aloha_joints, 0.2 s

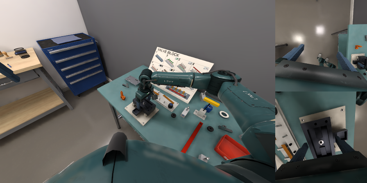R joints 75 31 -91 92 -103 82 27, 474 -122 913, 0 0 -100, -57 82 0, 92. L joints -2 119 17 110 -69 81 -134, 403 400 1209, 24 8 -97, 34 -94 0, 110. Torso joints 463. Base. Head -10 45. Camera 109 -14 1393, 70 -12 -71, -17 -98 0
[-0.043, 2.072, 0.293, 1.927, -1.204, 1.419, -2.332, 1.00, 1.311, 0.549, -1.583, 1.606, -1.798, 1.432, 0.467, 0.84, 0.463, 0.000, 0.000, 0.000, -0.176, 0.785]

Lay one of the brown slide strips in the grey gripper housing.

[-0.043, 2.072, 0.293, 1.927, -1.204, 1.419, -2.332, 1.00, 1.334, 0.558, -1.568, 1.624, -1.777, 1.459, 0.469, 0.75, 0.463, 0.000, 0.000, 0.000, -0.175, 0.785]
